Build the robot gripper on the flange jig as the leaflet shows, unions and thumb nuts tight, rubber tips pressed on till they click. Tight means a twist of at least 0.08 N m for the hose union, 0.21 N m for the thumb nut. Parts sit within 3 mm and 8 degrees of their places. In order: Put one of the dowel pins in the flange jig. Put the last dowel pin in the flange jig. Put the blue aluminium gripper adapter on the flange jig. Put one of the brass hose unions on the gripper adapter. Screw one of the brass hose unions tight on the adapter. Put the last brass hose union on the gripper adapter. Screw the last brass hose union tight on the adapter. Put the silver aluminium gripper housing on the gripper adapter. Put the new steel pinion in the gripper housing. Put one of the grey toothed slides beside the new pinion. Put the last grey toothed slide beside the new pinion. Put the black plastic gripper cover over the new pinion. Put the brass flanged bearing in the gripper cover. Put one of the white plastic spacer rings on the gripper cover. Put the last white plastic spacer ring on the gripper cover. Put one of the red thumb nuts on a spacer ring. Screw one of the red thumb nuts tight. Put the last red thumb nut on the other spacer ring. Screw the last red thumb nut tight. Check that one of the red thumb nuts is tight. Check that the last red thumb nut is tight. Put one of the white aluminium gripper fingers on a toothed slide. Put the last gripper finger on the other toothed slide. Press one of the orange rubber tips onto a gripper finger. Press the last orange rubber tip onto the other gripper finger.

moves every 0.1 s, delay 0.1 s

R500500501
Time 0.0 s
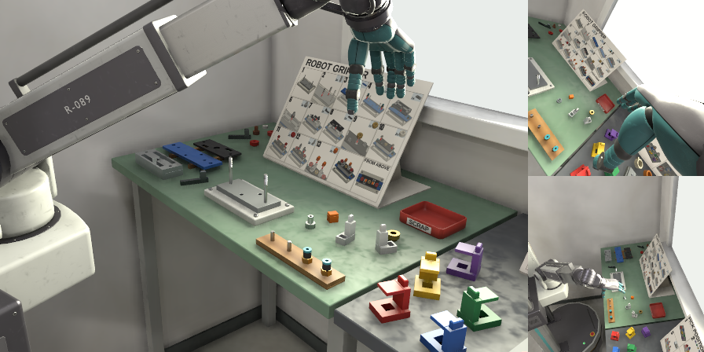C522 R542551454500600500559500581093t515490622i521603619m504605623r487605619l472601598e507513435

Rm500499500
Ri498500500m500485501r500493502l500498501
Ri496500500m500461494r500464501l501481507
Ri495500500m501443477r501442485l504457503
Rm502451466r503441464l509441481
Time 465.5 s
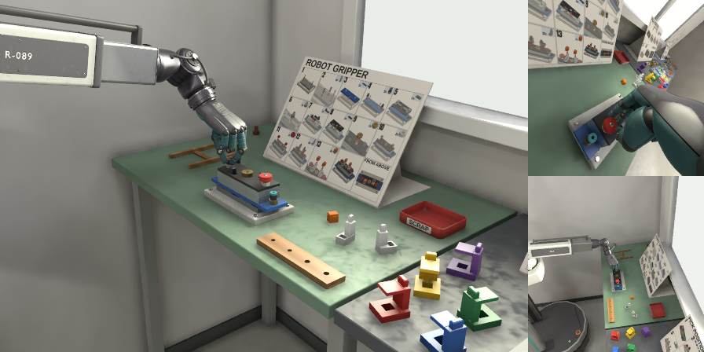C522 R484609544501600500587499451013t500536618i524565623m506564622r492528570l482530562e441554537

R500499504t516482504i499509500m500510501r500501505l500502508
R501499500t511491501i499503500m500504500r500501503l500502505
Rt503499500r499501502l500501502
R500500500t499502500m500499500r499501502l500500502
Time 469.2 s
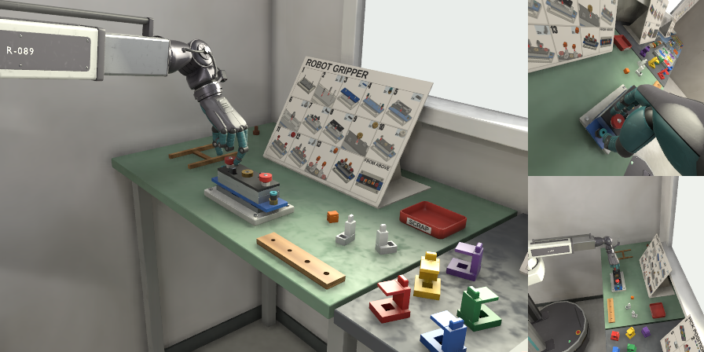C522 R482608549489599509579514440039t515522622i523573623m505580624r491531578l482532571e447550540

Rm499480495
Ri501500500m500479494
R496500502m500478494
R495500503m500477493
R494500504m500476492
R494501504m500474492
R494501504500502501500i499500500m500472491
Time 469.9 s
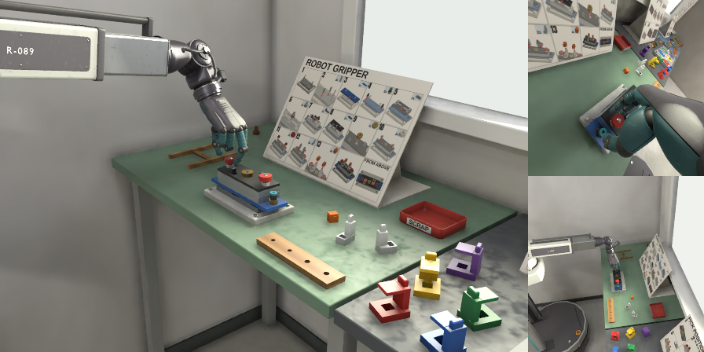C522 R482608549489599509579514440040t515522622i524573623m505581624r491531578l482532571e446550540

R495500505500507501500m500471490
R495500505500512501500m500469490
R496501505500514500500i500499500m499468489
R496501505500514501500m498466488
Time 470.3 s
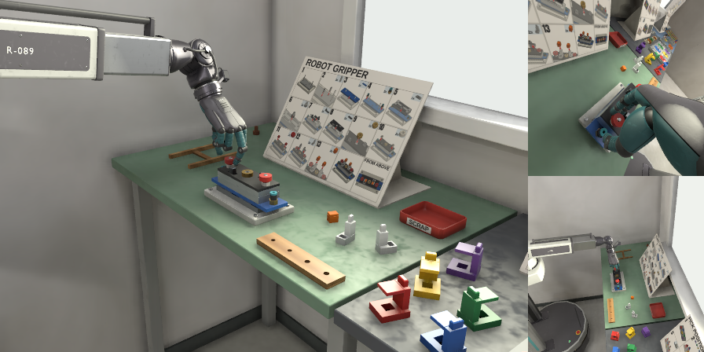C522 R482608549491599510571514431040t515522622i524573623m508581624r491531578l482532571e448551543

R496500505501515501500m497465487
R496500505501515501500m496464486
R496500506500515501500i499499499m495463485
R497501506500514501500
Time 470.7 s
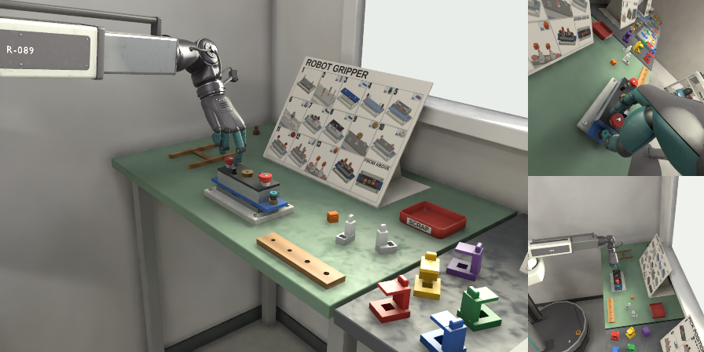C522 R483608549493599512556514418039t515522622i524573623m510581624r491531578l482532571e451551546

R495501505500509501500
R495500506501504501500
Ri500500501
hold
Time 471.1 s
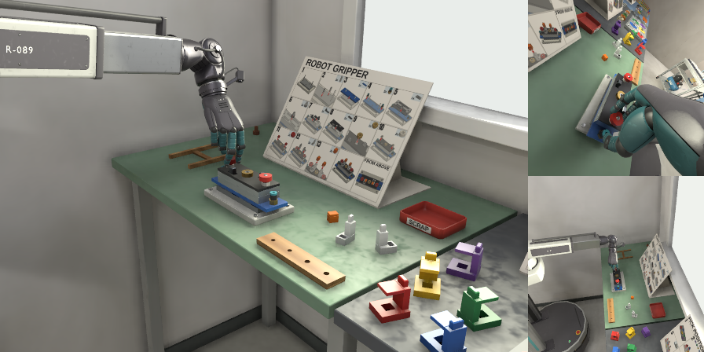C522 R482608549494599512547514413037t515522622i526576623m496573623r491531578l482532571e452551548

Rt500497500i497499500m509473487
R501501504
R502501502
R505501502i494496500m506473488
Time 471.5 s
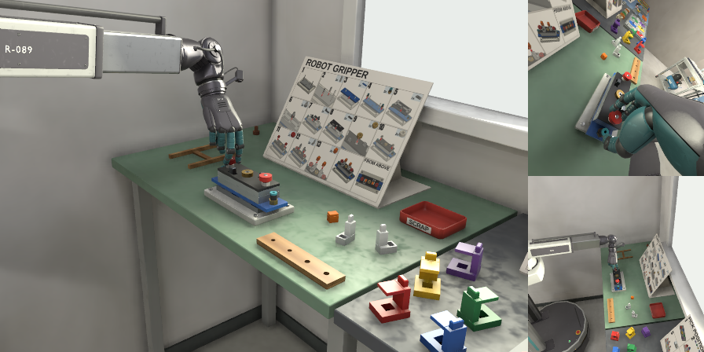C522 R481608548493599512546514412041t515520622i526580623m502572622r491531578l482532571e452551547

R507499503i496494500m503476489
R509497504m501479490
R510495505i498494499m500482491
R510492506i499495499m501484492
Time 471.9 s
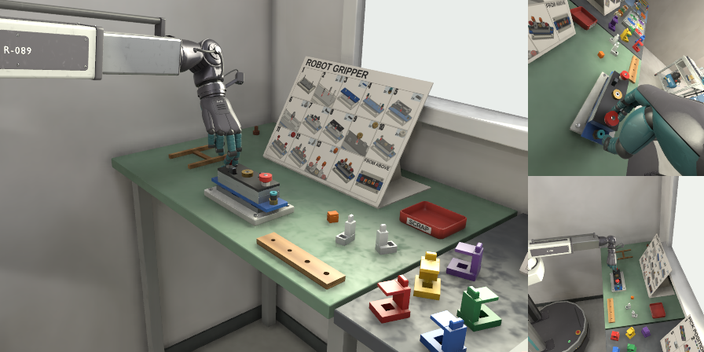C522 R481609546493599512545514412037t515519622i522577623m506566621r491531578l482532571e453551545

R509489506m501486493
R509485507m501487493
R509482507i500495500m501487493
R507482508i500494500m502488493
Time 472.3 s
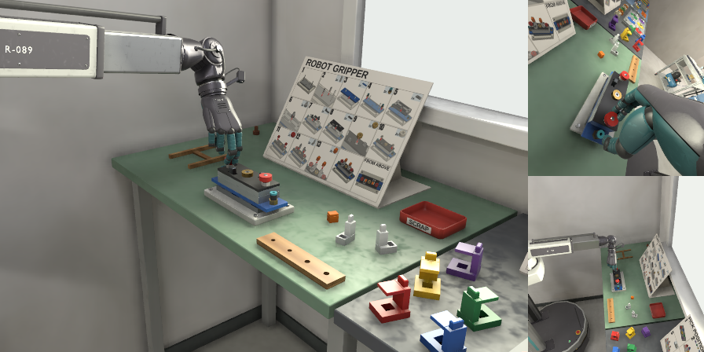C522 R483605547493599513545515412037t515519622i522574623m507568621r491531578l482532571e454547546

R501490505i501501500m501506502
Ri502504500m500515505
Rm499515505
R500500500m498510504
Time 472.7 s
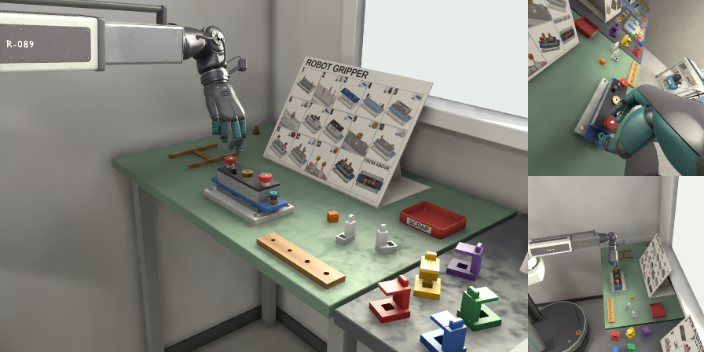C522 R483601549494599513547514413037t515519622i523575623m508568620r491531578l482532571e454545546

hold
hold
hold
R501497500500495500500
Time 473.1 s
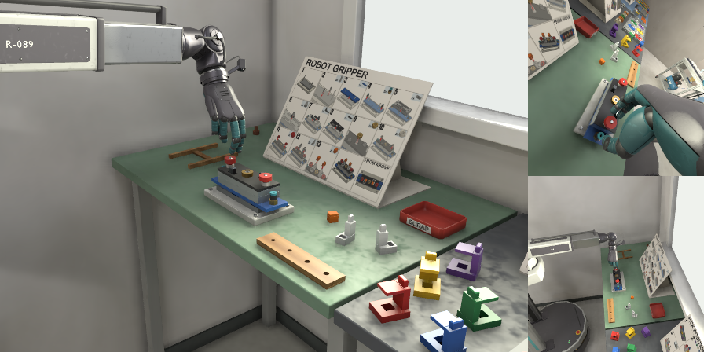C522 R483601549494599513547514413041t515519622i524575623m506575623r491531578l482532571e453545546

R501494500500489500500
R501493499501484500500
R501494499501479501500
R501495498501475501500
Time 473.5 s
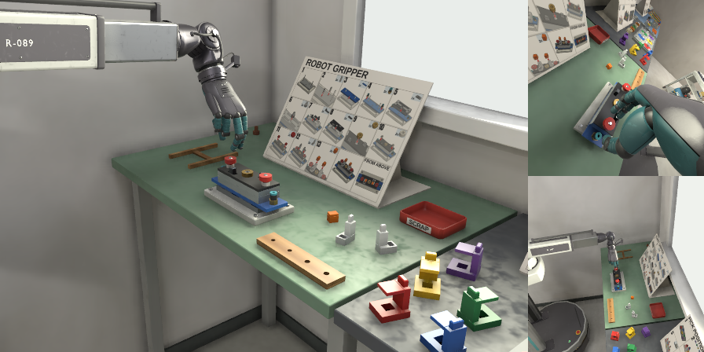C522 R483599548489599511569516429041t515519622i524575623m506575623r491531578l482532571e451542542

R501495497500474500500
R501496496501473500500
R501498495501473501500
R500501495501473501500
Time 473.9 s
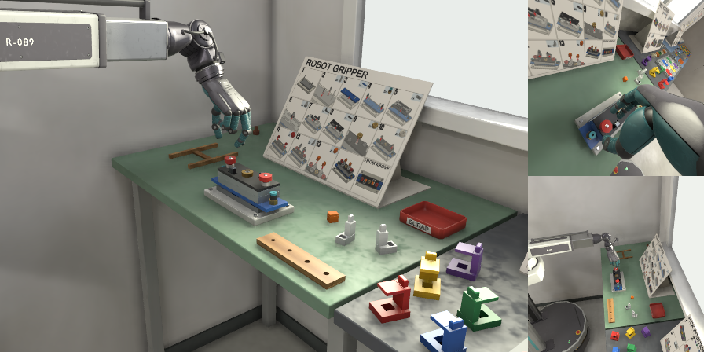C522 R483597546484599507591517462041t515519622i524575623m506575623r491531578l482532571e447541534

R500503497500473501500
R500504497500472501500
R500505498501472501500
R501506499501473501500
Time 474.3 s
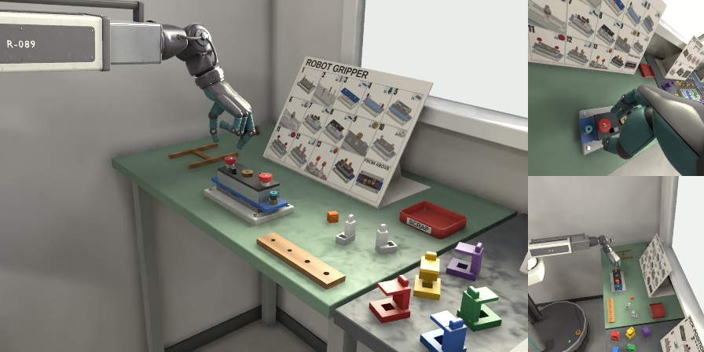C522 R483599545482598501598518497041t515519622i524575623m506575623r491531578l482532571e447542525

R501506499500473501500
R501506500500474501500
R500506500500475501500
R500506500500478501500
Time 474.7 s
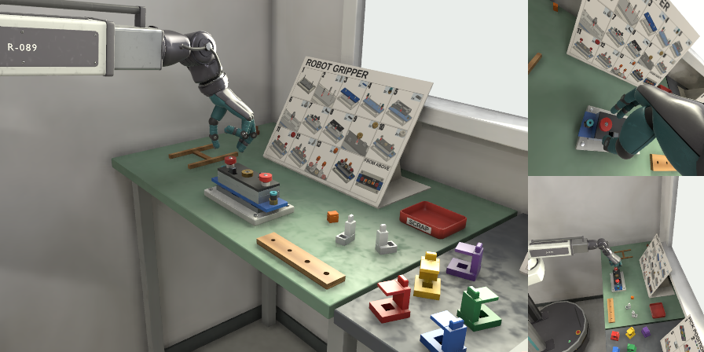C522 R483601545482598493592520535041t515519622i524575623m506575623r491531578l482532571e449544519

R500506499500480501500
R501505500500483500500
R500505501500487500500
R500509501500493501500
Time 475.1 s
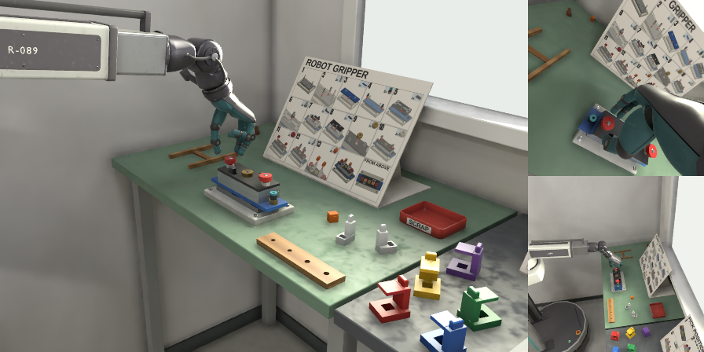C522 R483604544484598488580520557041t515519622i524575623m506575623r491531578l482532571e452545516

R501512500500497501500
R501509500
hold
hold
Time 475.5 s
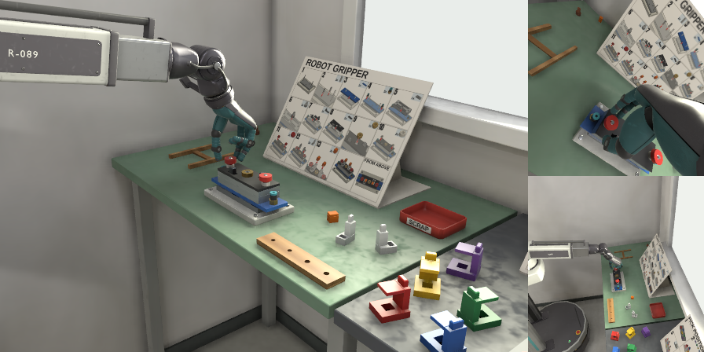C522 R483607544483598488578521559041t515519622i524575623m506575623r491531578l482532571e452548516

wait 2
R499500499
R497500498
R495500497
R495500496
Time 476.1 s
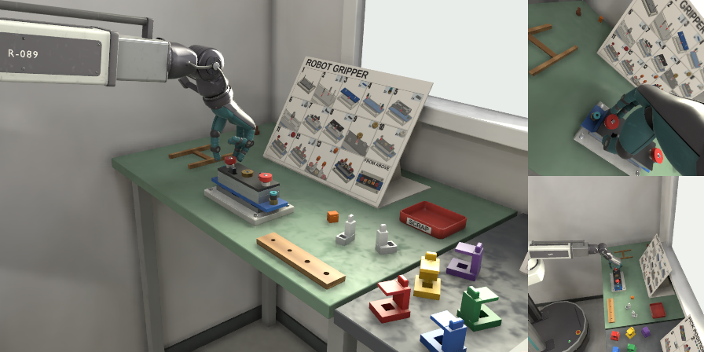C522 R482607544483598488578521559041t515519622i524576623m506575623r491531578l482532571e451548515

R494501496
R494501496500501500500
R493501495500502500500i499495500m500495499
R493502496500505501500i499492500m500493498
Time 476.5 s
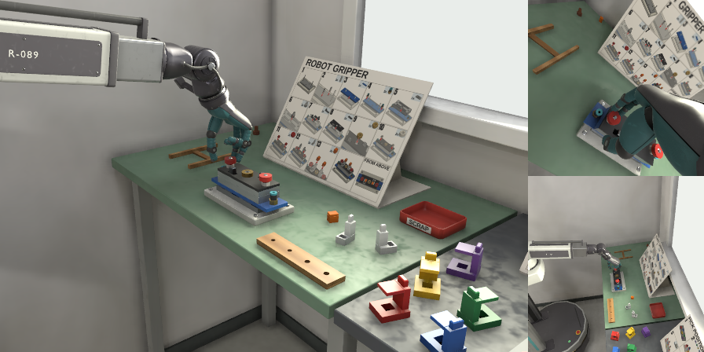C522 R480607543484598488579520558048t515519622i524582623m506582624r491531578l482532571e448548514

R493502499499517501500i499489500m500490498
R493502502499530501500i499486500m500486498
R494502504499536501500i498484500m500484498
R495502504499537501500i497484499m500481497
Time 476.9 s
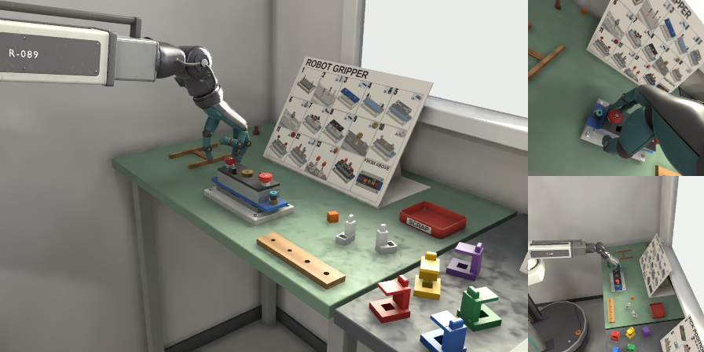C522 R478607544481598494593519532050t515519622i526582623m507586624r491531578l482532571e444548519

R495502504499537501500i497484499m499479496
R495502503499538502500i497485499m498477496
R496502503499538502500i497486498m497475495
R496502503499538502500i496487498m497472494
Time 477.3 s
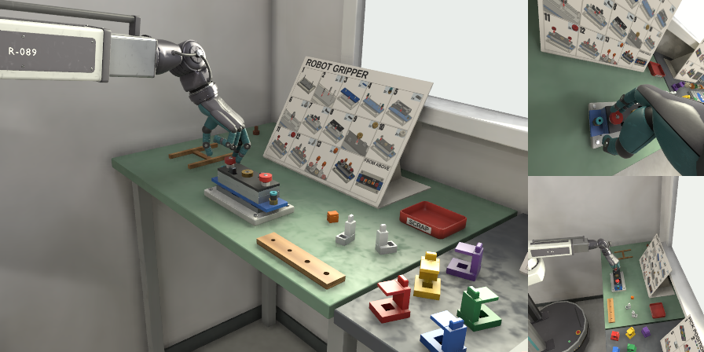C522 R479607547481598506596520480047t515519622i525576623m509587624r491531578l482532571e444548530

R496502502499539502500m496470493
R496501503499537502500m498469493
R495501501499524502500i496494499m498467492
Ri497498500m498466491
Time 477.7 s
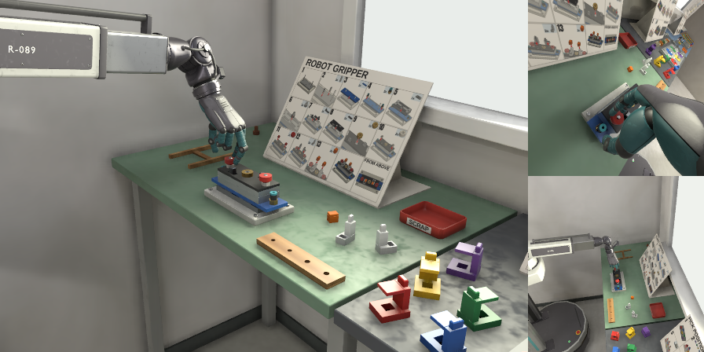C522 R481607550486598514573520435042t515519622i524567622m508586624r491531578l482532571e448548539

Ri497501500m497464490
Ri497503500m497463488
Rt500498500i496508500m497464488
R494500498i496510501m497463488
R497500498i496512501m497463487
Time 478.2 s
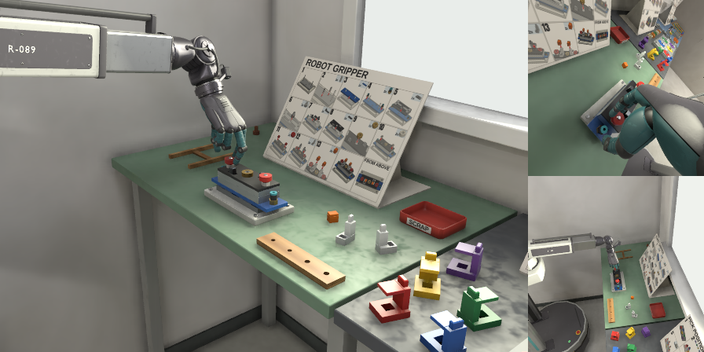C522 R481607550486598514573520435043t515518622i524567622m508586624r491531578l482532571e448548540

R499500497500503501500i496514501m498463487
R501500496i496517501
R502500495i497521501
R503498494i498526501
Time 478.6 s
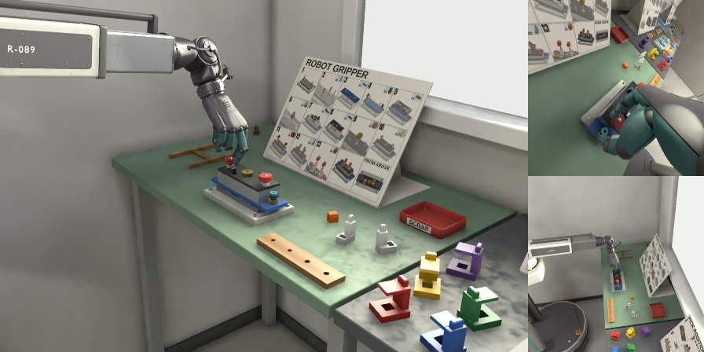C522 R483608549486598514573520434038t515518622i521561621m506580623r491531578l482532571e450549539

R502496494i498530501
R502493494i499535500
R499489498i501513499
R498488501i503492500m499484492
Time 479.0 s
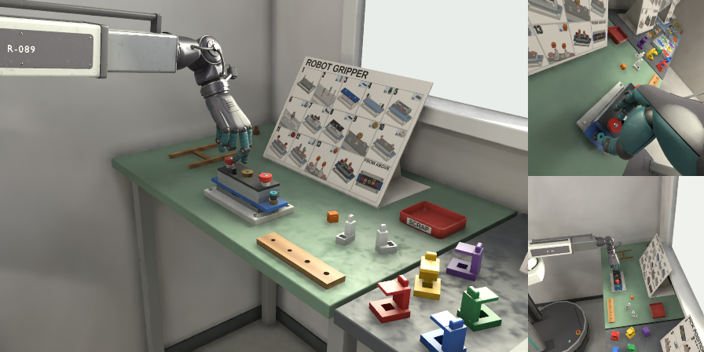C522 R484605547485598515572521433041t515517622i520592622m505554614r491531578l482532571e451547538

R499488501i503487501m500512505
R500490501i502490501m501521509
Rm501523509
R501499500m501515504
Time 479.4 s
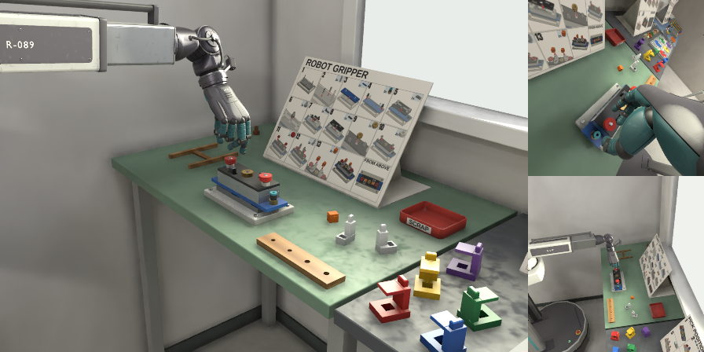C522 R483601547485598514571521433041t515517622i523579623m505567620r491531578l482532571e451543538

hold
hold
R503492497500495500500
R506486493500489500500
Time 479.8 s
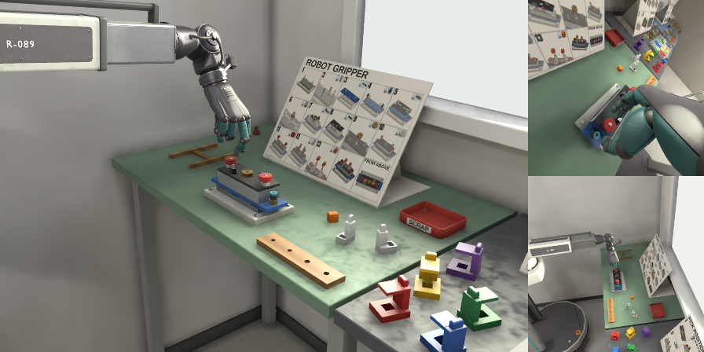C522 R483601547485598514572521433046t515517622i524578623m506578622r491531578l482532571e451542537

R510486486500483500500
R513492481500479500500
R514496480500476500500
R515498480500474500500
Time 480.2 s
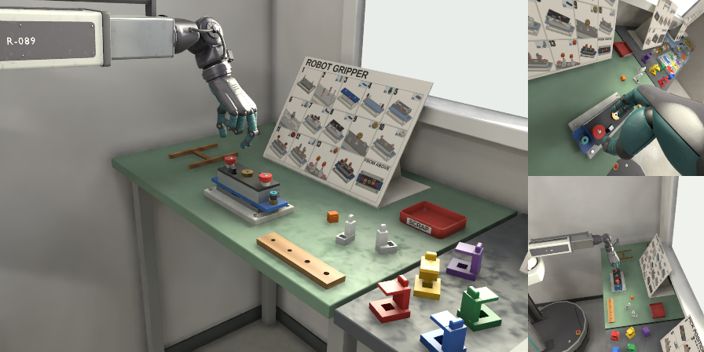C522 R488595540481598509589521459046t515517622i524578623m506578622r491531578l482532571e453539527

R514501480500473500500
R513502480500473500500
R513502480500472500500
R514503480500473500500
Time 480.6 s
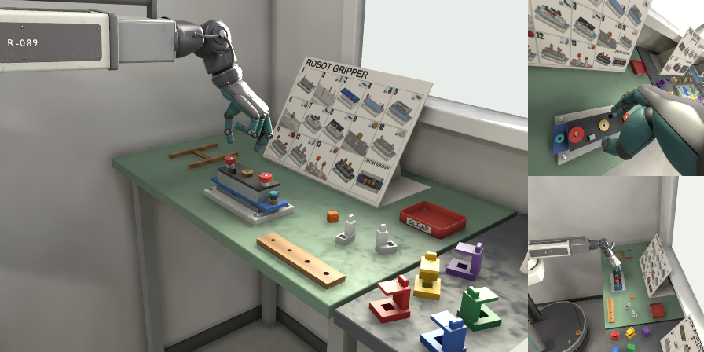C522 R493596532479598502597521493046t515517622i524578623m506578622r491531578l482532571e457539513

R513505481500474500500
R512506482500475500500
R512507483500477500500
R511509485500480500500
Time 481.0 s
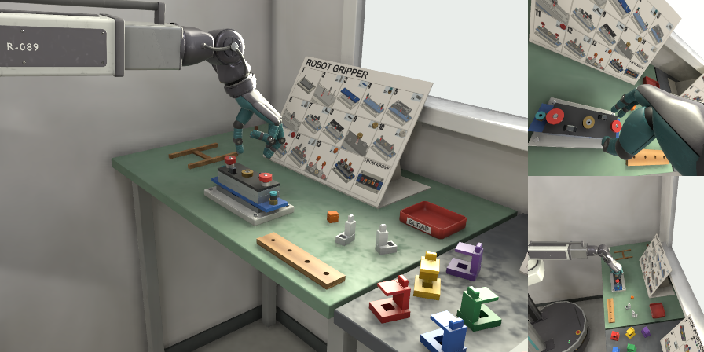C522 R498598523480598493593522530046t515517622i524578623m506578622r491531578l482532571e463541501

R509513488500483500500
R506517491500487500500
R504519496500492500500
R502516499
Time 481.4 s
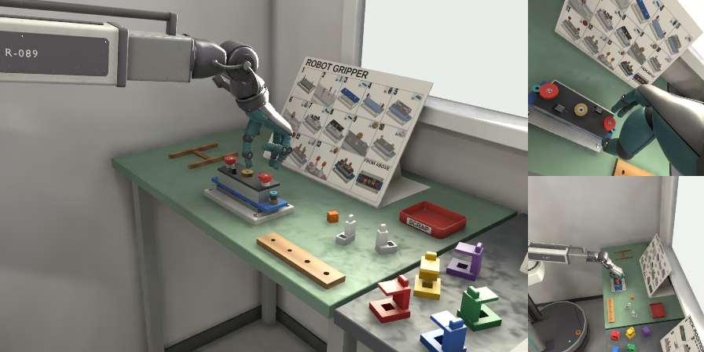C522 R502604518482598489583521551046t515517622i524578623m506578622r491531578l482532571e468546496

R501509500
R500503501
hold
hold
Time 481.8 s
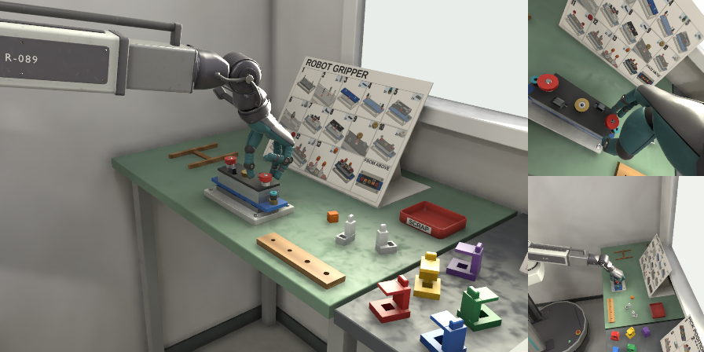C522 R502607518482598489583521552046t515517622i524578623m506578622r491531578l482532571e468548496

hold
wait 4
R499499499
R497499498501500499500
R495500497
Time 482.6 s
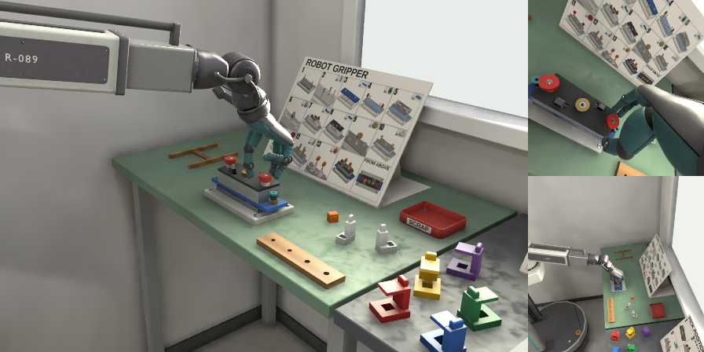C522 R501607517483598490583520552046t515517622i524578623m506578622r491531578l482532571e467548495

R494500496
R495500496
R494500496m500498500
R494501497499502501500i500495500m500496500
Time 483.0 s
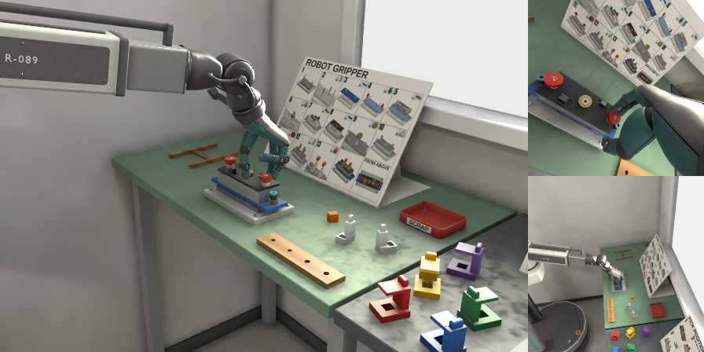C522 R499607516483598490583520552051t515517622i524583623m506583623r491531578l482532571e464548493

R494501498499506501500m500493500
R495501501499516501500i499490500m500490500
R494502504499526501500i498489500m500488499
R495502505500532501500i498487499m500486498
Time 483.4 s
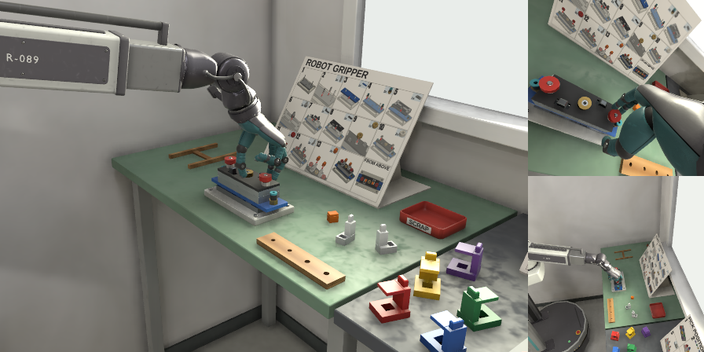C522 R498607517481598494592520532053t515517622i525584623m507587624r491531578l482532571e461548497

R496501505500534501500i498487499m500484498
R496501505499533501500i498488499m499482498
R496501504499533501500i497489499m499480497
R497501505499534501500i497489499m499478496
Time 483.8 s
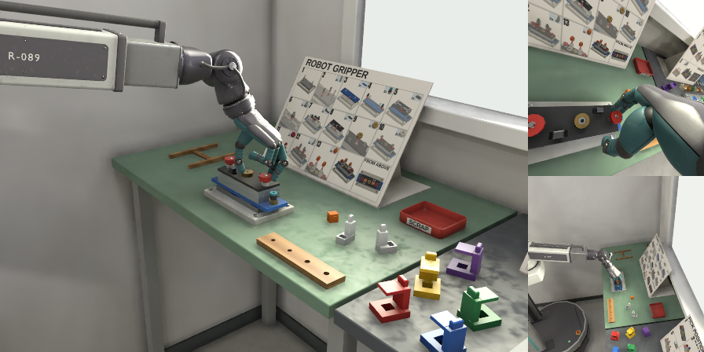C522 R498607520480598504597520486051t515517622i526579623m507587624r491531578l482532571e459548505

R498501505499535501500i496490499m499477496
R498501504499535501500m499475495
R497500503500532501500m498474495
R496500501500521501500i496495500m498472494
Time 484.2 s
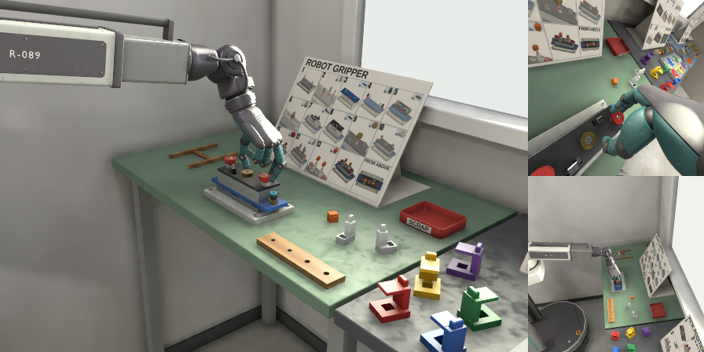C522 R500607523485598513580520443048t515517622i525573622m508587624r491531578l482532571e463548515

Ri496497500m497470493
R493500499499503502500i496499500m497469492
Ri496501500m497468491
Ri496502500m497467491
